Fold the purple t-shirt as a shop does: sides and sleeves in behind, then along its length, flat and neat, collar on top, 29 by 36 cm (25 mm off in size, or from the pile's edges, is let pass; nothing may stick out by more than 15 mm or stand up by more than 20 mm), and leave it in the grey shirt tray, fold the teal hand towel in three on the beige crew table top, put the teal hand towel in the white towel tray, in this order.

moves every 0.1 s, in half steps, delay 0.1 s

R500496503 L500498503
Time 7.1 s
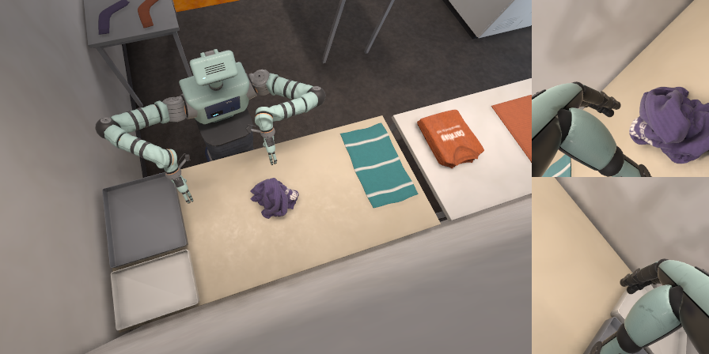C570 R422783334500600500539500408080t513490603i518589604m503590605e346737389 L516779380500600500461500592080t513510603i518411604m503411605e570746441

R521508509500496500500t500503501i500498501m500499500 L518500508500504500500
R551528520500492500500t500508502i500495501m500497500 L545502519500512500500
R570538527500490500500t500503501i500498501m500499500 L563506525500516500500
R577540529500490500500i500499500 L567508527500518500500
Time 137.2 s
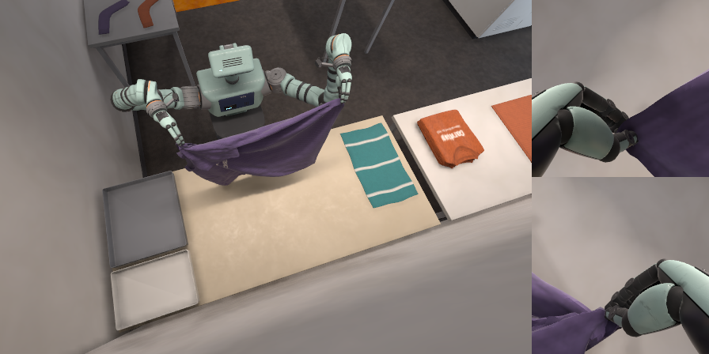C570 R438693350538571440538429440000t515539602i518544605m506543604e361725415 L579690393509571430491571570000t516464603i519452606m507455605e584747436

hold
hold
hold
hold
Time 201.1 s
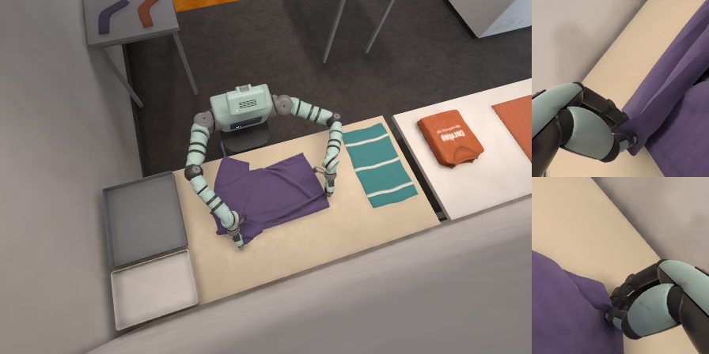C570 R479855283502600495530495405000t515537602i520549604m504547603e423793361 L600847352502600492479509597000t516464603i519452606m507455605e611813451

R505466493492496499500
R509450489489494496500m500492496
R511444488488494495500i499478489
R509446489485494495500
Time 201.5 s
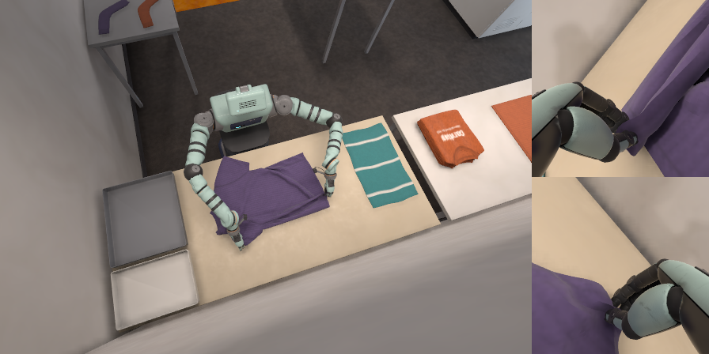C570 R481848280504599489532488406000t514537602i517549605m504547603e423789362 L600847352502600492479509597000t516464603i519452606m507455605e611813451

R509446489485494495500
R511446488488494495500
R510448487488496495500
R506460492489496496500
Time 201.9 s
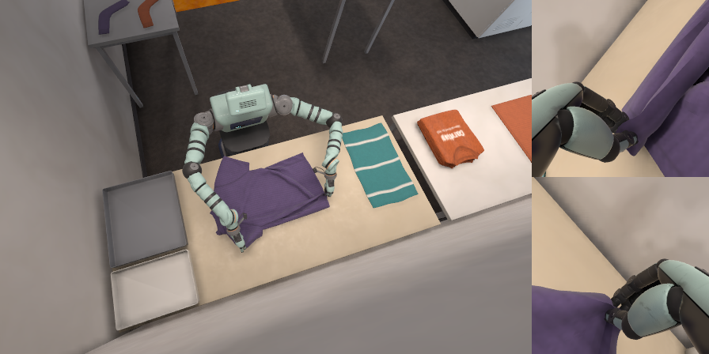C570 R484836277508597479536478409000t514537602i518549605m504547603e423786363 L600847352502600492479509597000t516464603i519452606m507455605e611813451

R502478499
hold
hold
hold
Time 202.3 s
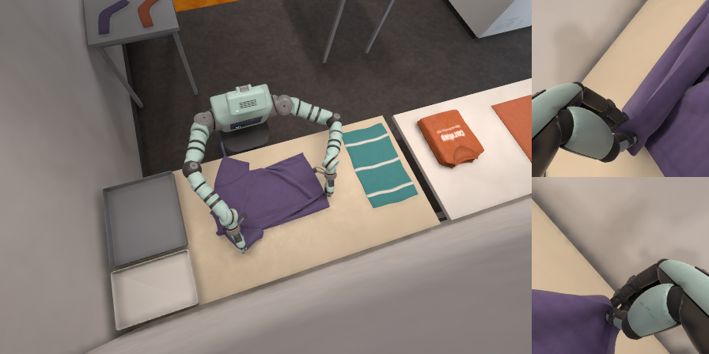C570 R485833275510597476537474411000t514537602i518549605m504547603e423786363 L600847352502600492479509597000t516464603i519452606m507455605e611813451

hold
hold
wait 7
R503486500496500498500 L501478492497500500500
R509476498492498497500 L504460480493500498500
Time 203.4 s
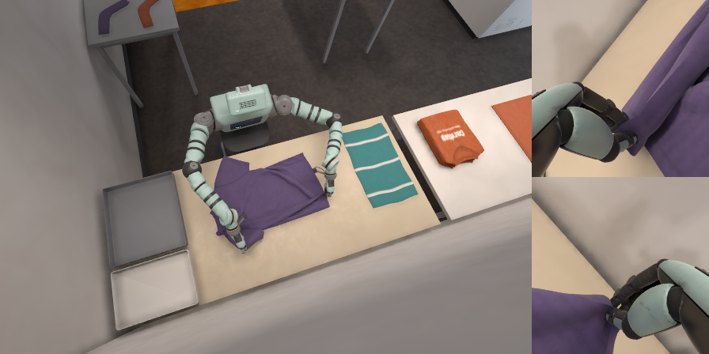C570 R485832275510596475537473411000t514537602i518549605m504547603e423786363 L601845351502600491479509597000t516464603i519452606m507455605e611813450

R510472497490498495500 L506458476493500498500
R510472497489498493500 L506462476493500498500
R509474498488496495500 L506470474493500498500
R509474498489496496500 L507480471492500497500
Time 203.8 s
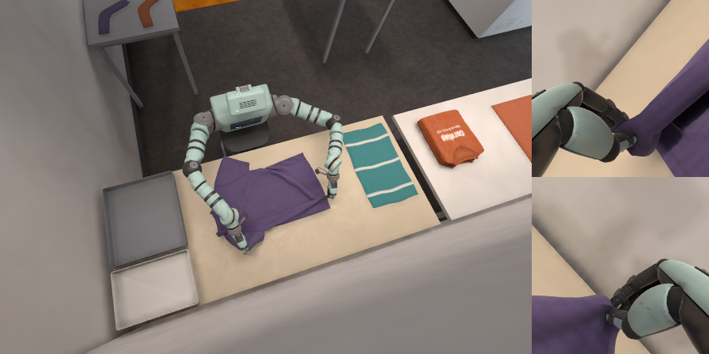C570 R488826273515593467538464415000t514537602i518549605m504547603e423785363 L602837345503599486479515597000t516464603i519452606m507455605e609812446

R510472497490498495500 L508490469490500498500
R510472497490498495500 L508494467490498498500
R509472498489496496500 L510496465490498498500
R509472498488496495500 L510498462490498498500
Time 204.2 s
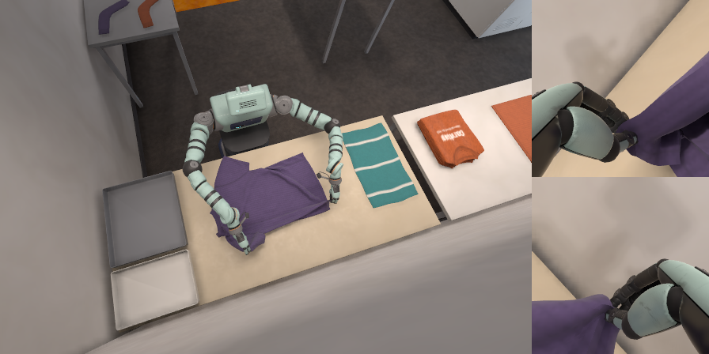C570 R491820272518590461538457418000t514537602i518549605m504547603e424784363 L605836337504598479479521595000t516464603i519452606m507455605e607814441

R510474497489498493500 L509498461490498498500
R510474497490498495500 L510498460489498496500
R509474498489498496500 L512500458489498496500
R510472499488496495500 L512500456490498498500
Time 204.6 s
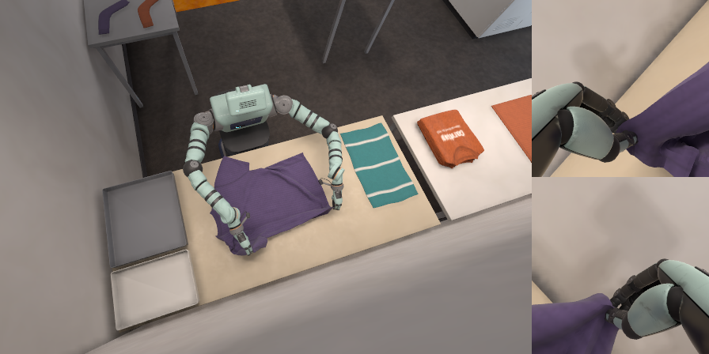C570 R494814270523585453538448424000t514537602i518549605m504547603e424784363 L608837325506596472478529593000t516464603i519452606m507455605e603816434

R511474498489496493500 L512500453490498498500
R509476498490498495500 L512500456492498497500
R503484500 L508498472495498497500
L500496494496498498500
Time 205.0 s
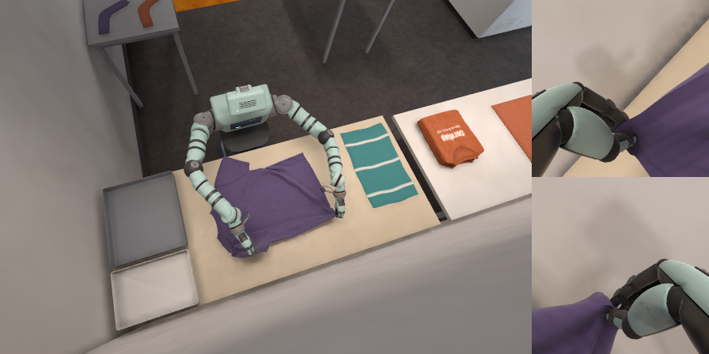C570 R496810268526582449537443427000t514537602i518550605m504547603e425784363 L611838317508594468477533592000t516464603i519452606m507455605e597817426

R500496506 L498496504
hold
hold
hold
L496496501
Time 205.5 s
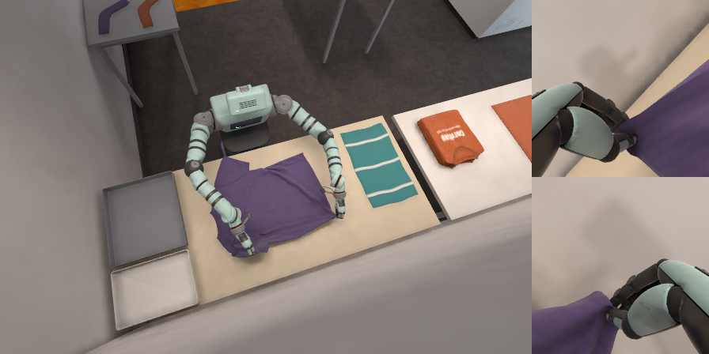C570 R496810268526582449537443427000t514537602i518550605m504547603e425784363 L611838317508594467477534591000t516464603i519452606m507455605e598817426

R497498505 L494494502
hold
R498498507
hold
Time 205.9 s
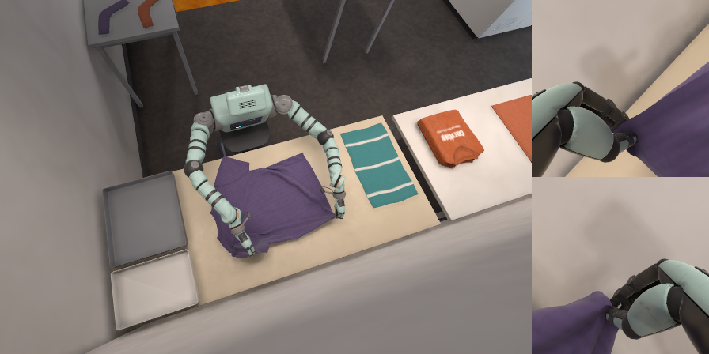C570 R496810268526582449537443427000t514537602i518550605m504547603e425784363 L610837317508594467477534591000t516464603i519452606m507455605e598817426

hold
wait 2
R491492526504500502500 L496492514503500500500
R485488547510500505500 L492490525507500502500
R483486554512502505500 L489488528510500502500
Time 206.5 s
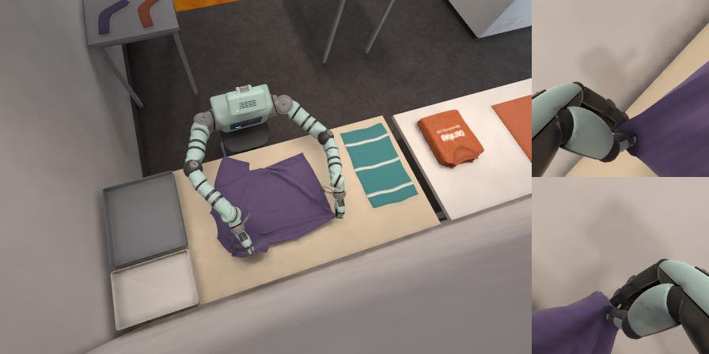C570 R495810272525583451538445426000t514537602i518550605m504547603e421781364 L610837319508595469477532592000t516464603i519452606m507455605e599816428

R483488554514502507500 L491490526510500502500
R483492554514502507500 L492492525510500502500
R483494551514502507500 L494494524510500502500
R485494550514502507500 L493494522507500502500
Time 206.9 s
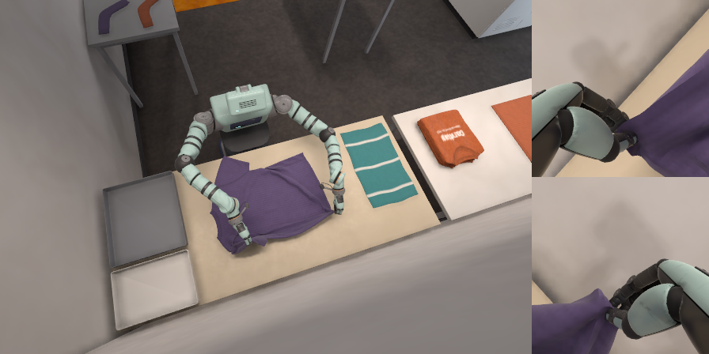C570 R491808284520589459539455420000t514537602i518549605m504546603e414774367 L608836325506597477476524594000t516464603i519452606m507455605e601815430

R486496551514502507500 L491494523507500502500
R483496551514502507500 L492496525510500502500
R483496551514500507500 L491496523510500502500
R486500551514502507500 L491498523507500502500
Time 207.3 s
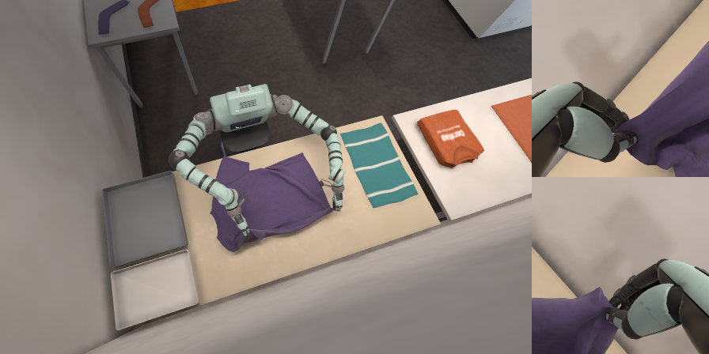C570 R488808294515593467540463416000t514537602i518549605m504546603e409770371 L607836329505598482476519595000t516464603i519452606m507455605e602814432

R485506550514504504500 L491500523507500502500
R483512551514502504500 L492502525507500502500
R483518551514502507500e486488512 L491504523507500502500
R483524551514502507500 L491504523507500502500
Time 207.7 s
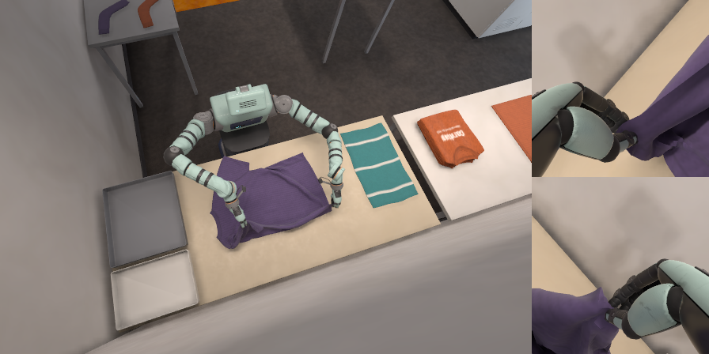C570 R484811306511597476539474412000t514537602i518549605m504546603e404767374 L605837335503599487476513596000t516464603i519452606m507455605e604813435

R486530551515502505500 L491506523507500502500
R486532549514502507500 L491508523507500502500
R484534546514504507500 L491510521507500502500
R487536543514504504500 L493510519506500500500
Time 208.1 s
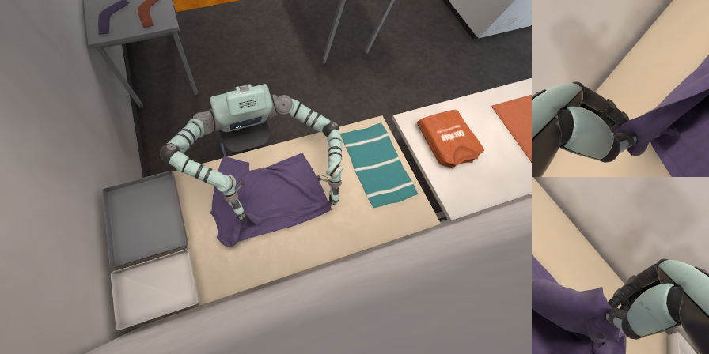C570 R481819317506599486538485409000t514537602i518549605m504546603e401766375 L603840340502600493475508597000t516464603i519452606m507455605e605813438

R488536539512502505500 L493508519506500500500
R489536536510502505500t504527483 L493508519504500502500
R489536533508500503500 L492510518504500502500
R490538532507500502500 L493512516504500502500
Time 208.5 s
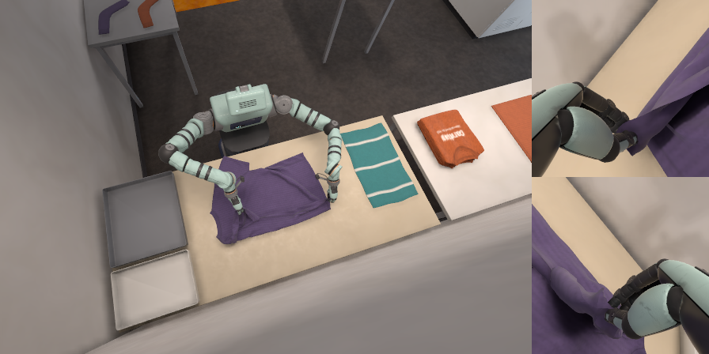C570 R478827324503600493537492408000t514537602i518549605m504546603e399768375 L602842343501600495475505597000t516464603i519452606m507455605e607814441

R490542532507500502500m500492497 L493512514504500502500
R491544529 L493512514504500502500
R491546526504500502500 L493514514
R491550523507500502500t504528483i499477489 L495514512503500500500
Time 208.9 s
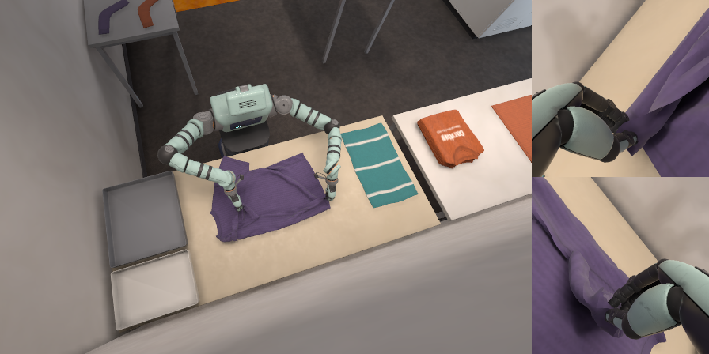C570 R476839332501600497538497407000t514537602i518549605m503545603e398771374 L600846346500600498475502597000t516464603i519452606m507455605e607815442

R494546521507500502500 L496514511504500502500
R496526514 L497508508
R497506505m501492496
Rt504529483
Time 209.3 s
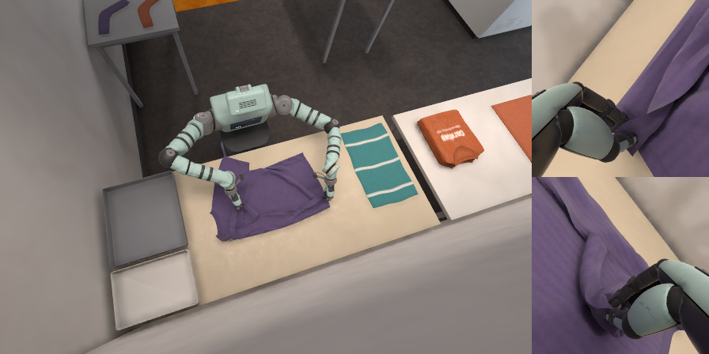C570 R475845334500600500538500407000t514537603i517549605m503545603e398773373 L600849348499600500475500597000t516464603i519452606m507455605e608815443

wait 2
Ri499476488
R500496500
R502496499
R500496500 L501496502
